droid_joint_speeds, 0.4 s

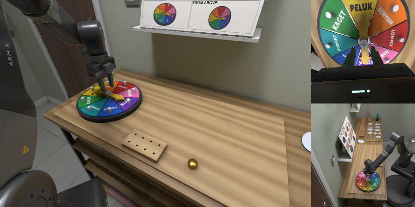R joints -73 42 82 -1 56 -52, 277 482 94, 1 0 -100, 82 58 1, 40. Torso joints 405. Base. Camera 241 -153 444, 30 73 -61, 91 -41 -5

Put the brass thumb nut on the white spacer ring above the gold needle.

[0.33, -0.34, 0.52, 0.00, -0.18, -0.33, 0.60, 0.000, 0.000, 0.000, 0.000]
